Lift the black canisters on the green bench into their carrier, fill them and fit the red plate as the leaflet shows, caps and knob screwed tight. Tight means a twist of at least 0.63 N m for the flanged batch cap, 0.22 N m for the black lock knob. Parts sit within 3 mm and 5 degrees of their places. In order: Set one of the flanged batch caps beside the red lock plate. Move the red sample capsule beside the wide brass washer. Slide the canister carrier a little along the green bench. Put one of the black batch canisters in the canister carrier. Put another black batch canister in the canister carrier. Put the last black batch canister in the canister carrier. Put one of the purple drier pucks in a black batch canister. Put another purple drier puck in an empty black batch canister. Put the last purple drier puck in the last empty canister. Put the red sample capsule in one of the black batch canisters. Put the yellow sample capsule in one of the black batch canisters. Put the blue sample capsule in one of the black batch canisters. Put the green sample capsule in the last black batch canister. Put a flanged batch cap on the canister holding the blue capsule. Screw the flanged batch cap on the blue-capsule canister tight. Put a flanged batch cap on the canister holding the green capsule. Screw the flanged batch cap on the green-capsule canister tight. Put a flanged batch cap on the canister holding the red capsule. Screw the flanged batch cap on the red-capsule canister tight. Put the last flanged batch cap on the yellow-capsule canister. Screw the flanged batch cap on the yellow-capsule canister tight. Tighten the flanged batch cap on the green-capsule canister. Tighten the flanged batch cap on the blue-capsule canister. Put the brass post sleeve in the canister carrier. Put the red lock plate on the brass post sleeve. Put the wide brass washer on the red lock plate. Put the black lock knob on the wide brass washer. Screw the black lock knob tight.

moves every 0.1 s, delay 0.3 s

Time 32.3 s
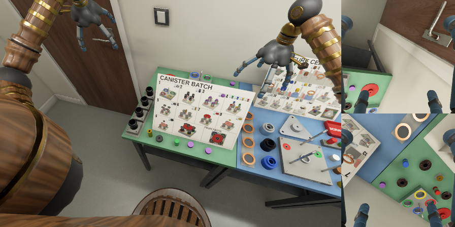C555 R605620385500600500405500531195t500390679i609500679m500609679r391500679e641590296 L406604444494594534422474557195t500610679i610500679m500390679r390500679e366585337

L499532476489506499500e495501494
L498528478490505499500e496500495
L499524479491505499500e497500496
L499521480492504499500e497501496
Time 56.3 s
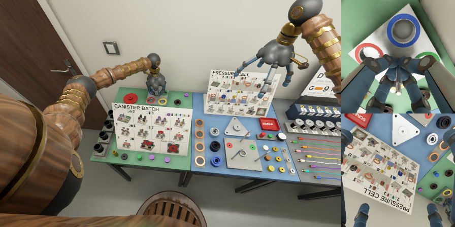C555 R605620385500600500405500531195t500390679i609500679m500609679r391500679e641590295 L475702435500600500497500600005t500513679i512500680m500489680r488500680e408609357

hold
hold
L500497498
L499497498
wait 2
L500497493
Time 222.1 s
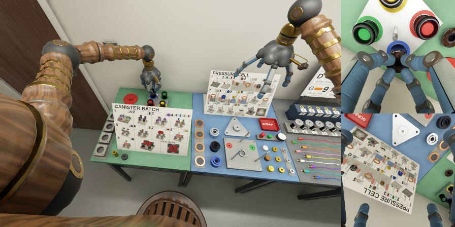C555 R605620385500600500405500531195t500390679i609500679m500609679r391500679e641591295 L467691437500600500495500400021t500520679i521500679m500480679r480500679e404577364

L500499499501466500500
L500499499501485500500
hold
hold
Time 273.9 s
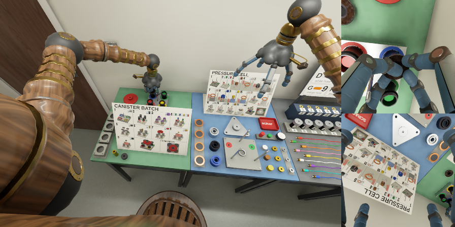C555 R605620386500600500405500531195t500390679i609500679m500609679r391500679e640590297 L465696440487598516426479564037t500523674i503500664m500466677r478504671e408572369

L502498493497491500500t500495497m497507497r502498499e511502503
L502498493t500499498i501500500m497498500r496498501
L501498494t500500498i502500500m497497500r495498501
Lt500501499i503500500m498498499r494499501
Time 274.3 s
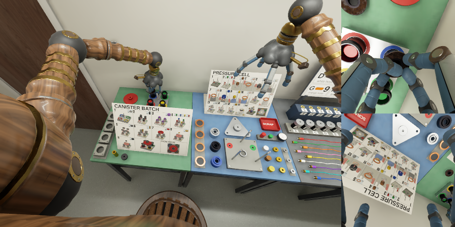C555 R605620384500600500405500531195t500390679i609500679m500609679r391500679e641590294 L467695437483598511415480550038t500525676i503500664m505468677r483505670e412571367

Lt500501500i503500501m500498500r495499502
Lt500506501i511500504m500495500r491499502
Lt500511503i525500510m499493501r483498506
Lt500512503i528500511m499495501r477496508
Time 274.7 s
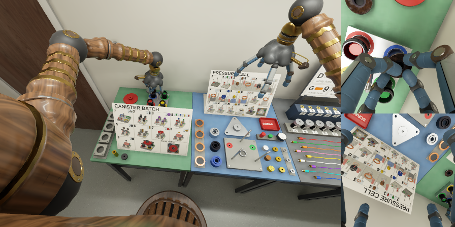C555 R605620385500600500405500531195t500390679i609500679m500609679r391500679e641590295 L467694437483598510415481550042t500526674i505500664m502464677r478504671e412571368

Lt500509503i524500509m499498501r475495509
L500501498i519500508r475495509
L500492499i519500507r493499503
L499480499500499500500t500501501i519500507r505501500
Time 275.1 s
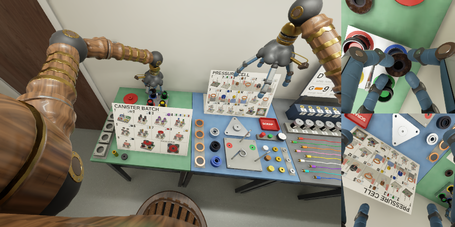C555 R605620385500600500405500531195t500390679i609500679m500609679r391500679e641590295 L467694437484598510415481550061t500539678i528500673m501458679r460501677e412571368

L496468497500497499500i508500502r509501498
L493462492500494498500t500501500i498500499e488478497
L486466484499492498500e482477493
L480475477498490497500i496500499e477485491
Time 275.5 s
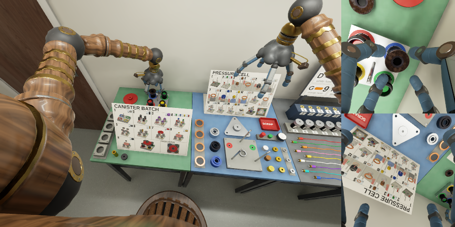C555 R605620384500600500405500531195t500390679i609500679m500609679r391500679e641590295 L467686436484598509414482548063t500541679i547500680m501458679r455500680e409566367

L472489471498487496500e470492487
L467501466498485496500e465499483
L466511464498484495500e464506481
L466517464498484495500e466508480
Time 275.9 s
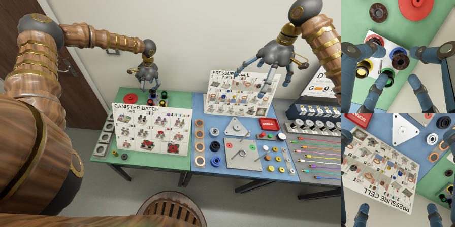C555 R605620385500600500405500531195t500390679i609500679m500609679r391500679e641590295 L458675427487599506407486534064t500542679i543500679m500458679r457500679e396556362

L467521465498484495500
L469525467499484495500
L471528468499485496500e472519479
L474530470499487496500e477518481
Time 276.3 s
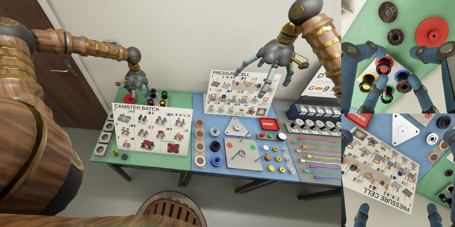C555 R605620385500600500405500531195t500390679i609500679m500609679r391500679e641590295 L444681412494600501401493510064t500542679i542500679m500458679r457500679e379557352

L481529477500490497500
L487526484500494498500
L494514492500497499500
L499505496
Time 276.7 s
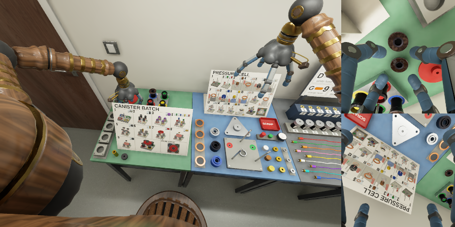C555 R605619385500600500405500531195t500390679i609500679m500609679r391500679e642590296 L432694400499600500401499490064t500542679i542500679m500458679r458500679e368564342

L500499499
hold
hold
hold
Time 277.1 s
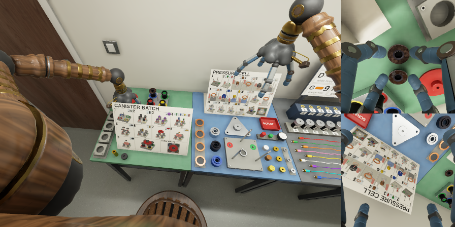C555 R605619385500600500405500531195t500390679i609500679m500609679r391500679e641590296 L431698398501600500401501487064t500542679i542500679m500458679r458500679e366567341

L501508499
L501517498500500501500
L501520498
L501520499
L501518498
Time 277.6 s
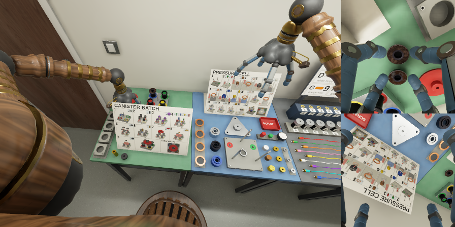C555 R605619385500600500405500531195t500390679i609500679m500609679r391500679e641590296 L430701398500600500401500487064t500542679i542500679m500458679r458500679e367570341

L500514498e506511504
L500506499e505504504
L501501499
hold
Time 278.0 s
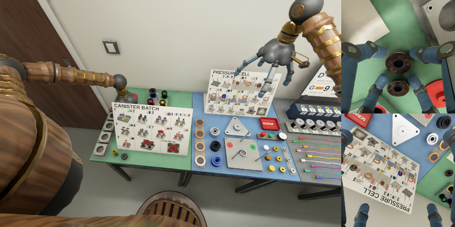C555 R605619385500600500405500531195t500390679i609500679m500609679r391500679e641590296 L431710398500600499401500487064t500542679i542500679m500458679r458500679e368576342

Lt500498500i497500500m500503500r503500500
Lt500492500i492500500m500508500r508500500
Lt500488500i488500500m500511500r512500500
Lt500498499i496500499m500504499r504500499
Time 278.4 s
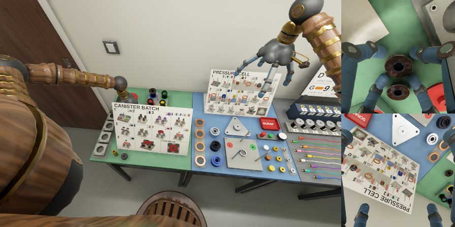C555 R605619385500600500405500531195t500390679i609500679m500609679r391500679e641590296 L431711398500600500401500487063t500542679i542500679m500459679r458500679e369576342

Lt500495497i491500496m500509496r509500496
Lt500489494i484500491m499517491r517500491
Lt500486494i481500491m499520491r520500491
hold
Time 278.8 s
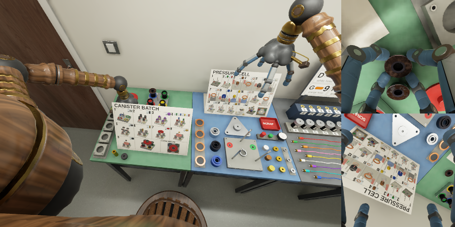C555 R605619385500600500405500531195t500390679i609500679m500609679r391500679e641590296 L431711398500600500401500487051t500536678i535500678m500465678r465500678e369576342

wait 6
L501498499
hold
hold
hold
L503486500
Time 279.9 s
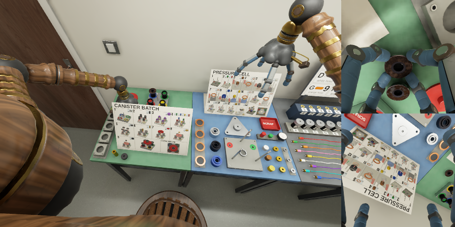C555 R605619385500600500405500531195t500390679i609500679m500609679r391500679e641590296 L431711398500600500401500487048t500534678i533500677m500467678r466500678e369576342

L508474503
L518465510
L528461517e518481518
L535463522e524483522
Re499497502 L538467524e528489523
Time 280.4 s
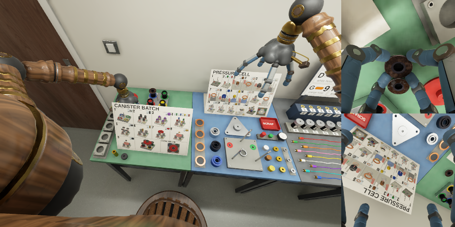C555 R605619385500600500405500531195t500390679i609500679m500609679r391500679e642590296 L433704399500600500401500487048t500534678i533500677m500467678r466500678e370571344

L540470526e532494524
L541473526e536495525
L542478525e539500525
L544480527501501500500e540502523
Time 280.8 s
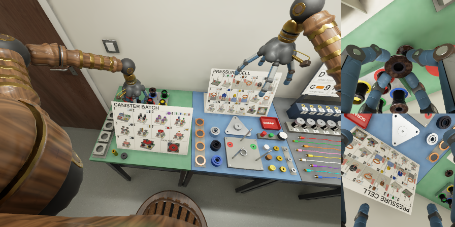C555 R605619385500600500405500531195t500390679i609500679m500609679r391500679e641589295 L448688410499600500401499487048t500534678i533500677m500467678r466500678e380564353

L545485528e544507523
L546491528e548510522
L544502525e548516519
L539512521e546519515
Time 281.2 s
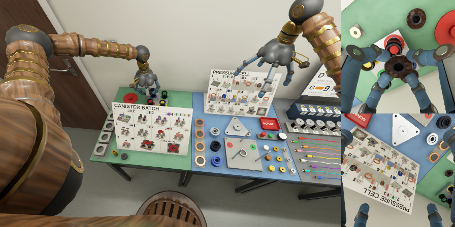C555 R605619385500600500405500531195t500390679i609500679m500609679r391500679e641589295 L468679422499600500401499488048t500534678i533500677m500467678r466500678e397564363

L527522513e537522510
L515525506
L505517501
L500505499
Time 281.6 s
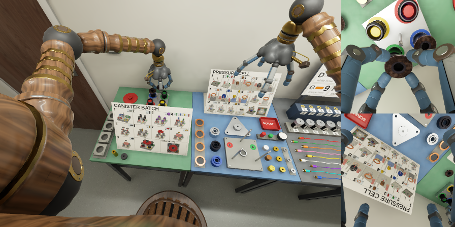C555 R605619384500600500405500531195t500390679i609500679m500609679r391500679e641589295 L486682433499600499401499488048t500534678i533500677m500467678r466500678e415571369

Li483501493m500518492r519501491
hold
hold
hold
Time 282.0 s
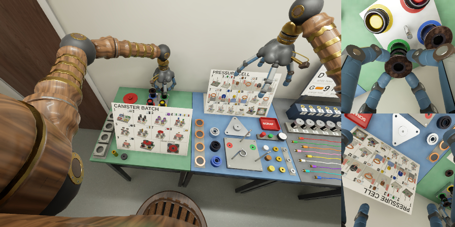C555 R605619384500600500405500531195t500390679i609500679m500609679r391500679e641589295 L488689434499600500401499488048t500534678i533500677m500467678r466500678e418574369

hold
L499499499
L499499499
hold
